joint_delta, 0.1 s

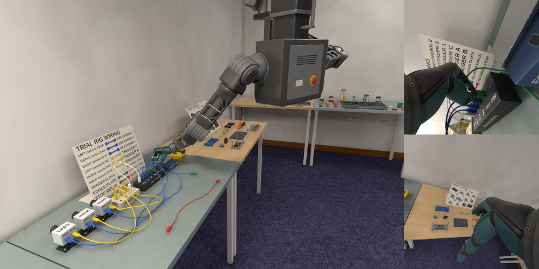R joints 113 89 -75 130 -89 91 -140, 399 -352 622, 0 0 -100, 100 0 0, 96, tips 15 -12 123, 21 106 124, 4 106 125, -13 107 122. L joints 28 26 -49 58 -27 -82 65, 545 458 79, -22 70 -68, -83 -50 -25, 0, tips 14 -40 123, 19 -54 126, 6 -45 64, -10 -43 56. Torso joints 565. Base. Camera -694 1004 681, 77 -56 -30, -60 -80 -4

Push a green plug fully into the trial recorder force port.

R500500500501500500500500 L499501501502501501499501t502503499i498500497m500501506r500502506 B500500500
